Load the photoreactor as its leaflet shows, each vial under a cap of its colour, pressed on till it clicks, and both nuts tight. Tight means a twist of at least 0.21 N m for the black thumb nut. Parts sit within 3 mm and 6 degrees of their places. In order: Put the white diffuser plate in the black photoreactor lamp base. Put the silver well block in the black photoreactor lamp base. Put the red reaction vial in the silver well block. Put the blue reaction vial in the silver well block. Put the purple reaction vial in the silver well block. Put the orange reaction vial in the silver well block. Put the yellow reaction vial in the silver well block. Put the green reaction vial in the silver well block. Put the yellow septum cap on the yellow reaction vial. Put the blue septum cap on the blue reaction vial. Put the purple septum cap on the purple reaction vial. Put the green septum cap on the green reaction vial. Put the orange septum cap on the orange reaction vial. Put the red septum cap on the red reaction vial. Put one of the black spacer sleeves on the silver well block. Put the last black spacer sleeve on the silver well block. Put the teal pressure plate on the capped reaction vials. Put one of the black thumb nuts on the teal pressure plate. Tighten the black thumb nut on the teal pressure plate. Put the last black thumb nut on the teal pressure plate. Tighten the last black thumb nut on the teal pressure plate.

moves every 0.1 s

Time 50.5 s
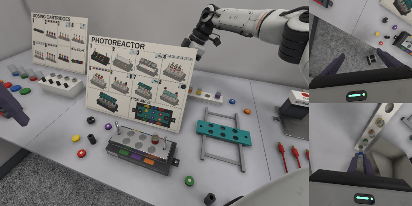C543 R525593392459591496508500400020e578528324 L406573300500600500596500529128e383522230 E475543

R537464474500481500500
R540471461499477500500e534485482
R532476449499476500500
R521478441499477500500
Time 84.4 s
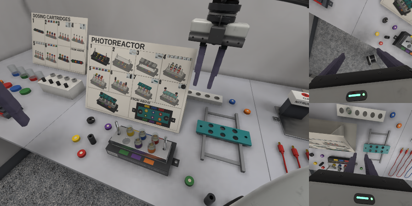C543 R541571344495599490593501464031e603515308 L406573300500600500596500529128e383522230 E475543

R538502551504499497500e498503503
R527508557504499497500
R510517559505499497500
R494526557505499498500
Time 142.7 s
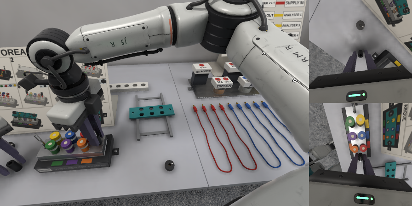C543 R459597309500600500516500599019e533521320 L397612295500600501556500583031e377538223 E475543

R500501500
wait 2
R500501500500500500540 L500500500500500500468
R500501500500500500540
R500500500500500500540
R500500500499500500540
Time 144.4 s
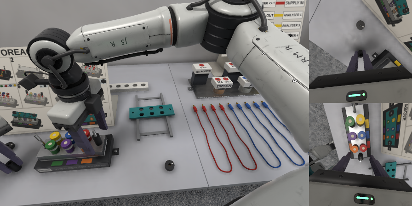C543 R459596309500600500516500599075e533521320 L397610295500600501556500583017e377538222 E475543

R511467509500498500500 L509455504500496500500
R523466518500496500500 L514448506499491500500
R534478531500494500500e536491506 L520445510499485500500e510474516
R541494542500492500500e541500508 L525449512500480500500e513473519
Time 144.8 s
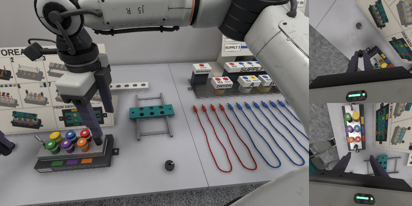C543 R468583317499600500511500599075e544516322 L403589298500600500545500589017e379529227 E475543

R543509548500490499500 L533462516500479500500e517477524
R541519549500489499500 L537477518500480500500
R537528548500490500500 L529494514500486500500
R535533545500491500500 L517506509500493500500
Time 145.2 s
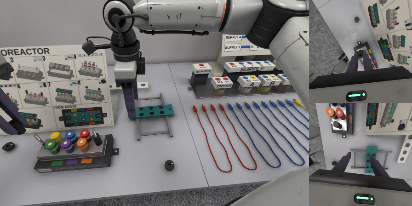C543 R485590338499600499495500600075e560522325 L416578305499600500518500598017e386521237 E475543

R532537539501492499500 L506508504
R528537534501495499500
R519531523501497500500
R510522512
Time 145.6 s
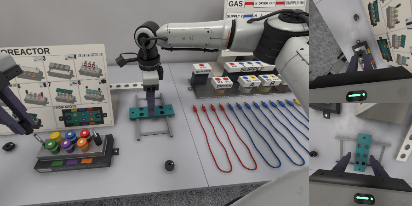C543 R497606353500600500487500599075e567531327 L418580306499600500516500599017e387522238 E475543

R504511505
hold
hold
hold
hold
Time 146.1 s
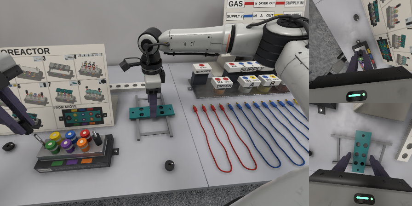C543 R498609354500600500487500599075e568532327 L418580306499600500516500599017e387522238 E475543

hold
R499500500 L501500500
hold
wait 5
R500509499 L505501498500500499500
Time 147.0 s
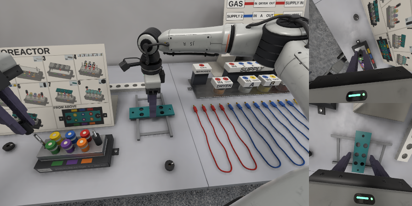C543 R498609354500600500486500599075e568532327 L418580306499600500516500599017e387522238 E475543

R499517499499500499500 L510502497
R499513500 L508503498
L503503500
R500500500 L500505500
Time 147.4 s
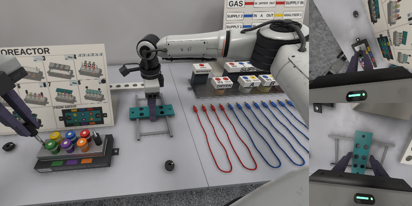C543 R498613354501600499487501599075e566534327 L421581305500600500516500599017e387523239 E475543

L500507500
L500505500
hold
L500500500501500500500
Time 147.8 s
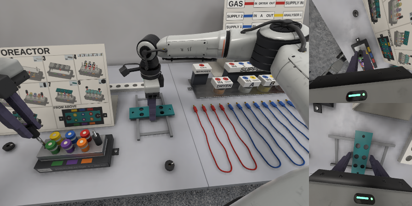C543 R498613354501600500486500599075e567534327 L421583305500600500516500599017e387523239 E475543

hold
hold
L499513500
L499525500
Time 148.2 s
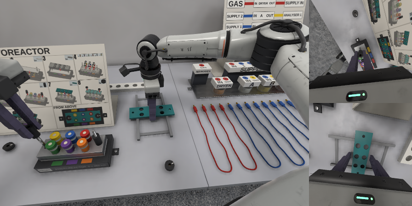C543 R498613354501600500486500599075e566534327 L421585305500600501516499599017e386524238 E475543

L500531500
L500529500
L500520500
L500510500
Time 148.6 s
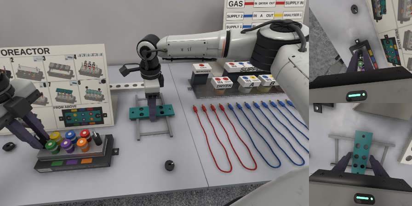C543 R498613354501600500486501599075e567534327 L421596305500600501516499599017e385530238 E475543

hold
L500501500
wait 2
R500500500500500500460 L501500500500500500526
R500500500500500500460
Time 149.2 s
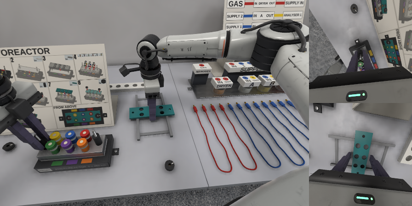C543 R498613354501600500487500599075e567534327 L421597305500600501516499599017e385530238 E475543

R500500500500500500460
R500500500500500500460
R500500500500500500490
R500500500500500500490
R500500500500500500490
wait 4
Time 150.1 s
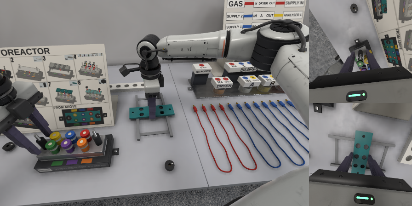C543 R498613354501600500486500599059e567534327 L421597305500600501516499599043e385530238 E475543

R496486495e499490499 L499489500
R491471489e497483498 L497477500500499500500
R481460478e490480498 L485472502500495500500
R472456468e483478497 L470476506500490500500
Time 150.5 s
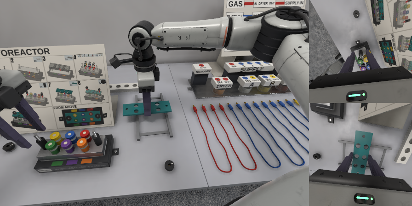C543 R492601347500600500487500599059e565529327 L416588306500600501511499599043e385527238 E475543

R466456462500501500500e476476496 L455491508499481500500
R463460460e472479495 L445508509499473500500
R460467459e466480493 L442522510500467500500
R457472458500501500500 L444530510500466500500
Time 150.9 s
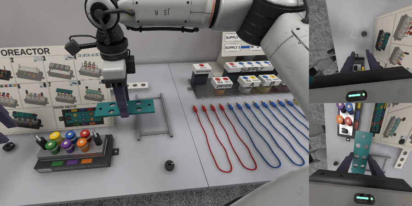C543 R476585329501600500488500599059e552519324 L393593310501600500469500595043e384529235 E475543

R454476457 L452537509500471501500
R452481459500501501500 L461540508501477501500
R450492464500501501500 L475533506501485501500
R451503471 L487523503501493501500
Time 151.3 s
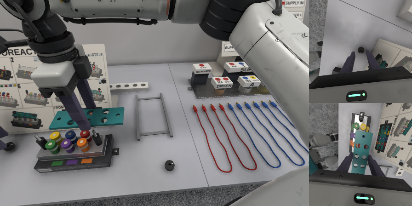C543 R455579312501600500489500599059e532514317 L379607312501600500443501582043e384536237 E475543

R463511481 L496512502500498501500
R479513490500501501500 L499505500500499501500
R492509497
R498503500
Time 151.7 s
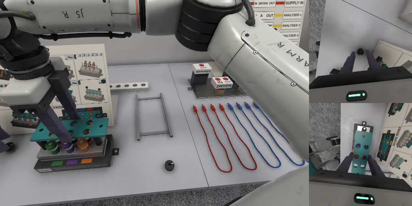C543 R446583308500600500490500600059e521517313 L378610312500600500441500581043e384537238 E475543

hold
hold
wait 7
R493501500 L500508500
R485502499500499499500 L500515500
